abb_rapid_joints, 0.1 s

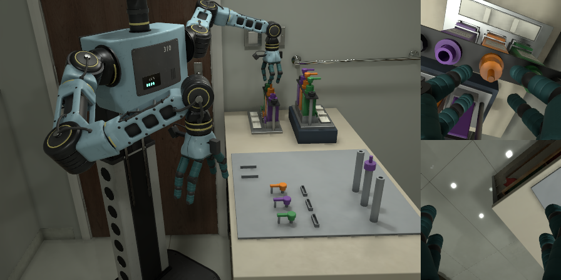R joints 55 45 -44 104 70 -114 -44, 470 -231 247, 0 0 -100, 0 100 0, 112, tips 19 -66 131, 19 66 131, -19 66 131, -19 -66 131. L joints 67 130 -90 89 106 -73 -78, 125 685 214, 1 -1 -100, -82 57 -1, 38, tips 19 28 131, 19 -27 131, -19 -28 131, -19 27 131. Torso joints 790. Base. Camera 979 -811 720, -58 70 -43, 78 62 -4
T_ROB_R: MoveAbsJ [54.8,44.6,-43.9,104.5,69.6,-113.7,-44.5], vmax, fine, tool0;
T_ROB_R: g_MoveTo 111.7;
T_ROB_R: Set_thumb [18.6,-65.9,131.2];
T_ROB_R: Set_index [18.6,65.7,131.2];
T_ROB_R: Set_middle [-18.6,65.7,131.2];
T_ROB_R: Set_ring [-18.6,-65.7,131.2];
T_ROB_L: MoveAbsJ [66.7,129.8,-90.1,88.7,106.4,-72.6,-78.2], vmax, fine, tool0;
T_ROB_L: g_MoveTo 38.4;
T_ROB_L: Set_thumb [18.5,27.6,130.7];
T_ROB_L: Set_index [18.6,-27.0,130.7];
T_ROB_L: Set_middle [-18.6,-27.9,130.6];
T_ROB_L: Set_ring [-18.6,27.5,130.8];
Set_torso [790.3];
Set_base [0.0,0.0,0.0];

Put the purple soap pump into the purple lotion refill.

T_ROB_L: MoveAbsJ [64.9,130.6,-87.4,89.6,107.5,-73.9,-66.3], vmax, fine, tool0;
T_ROB_L: g_MoveTo 38.3;
T_ROB_L: Set_thumb [18.5,27.3,130.5];
T_ROB_L: Set_index [18.6,-27.1,130.6];
T_ROB_L: Set_middle [-18.6,-28.0,130.8];
T_ROB_L: Set_ring [-18.6,27.2,130.9];
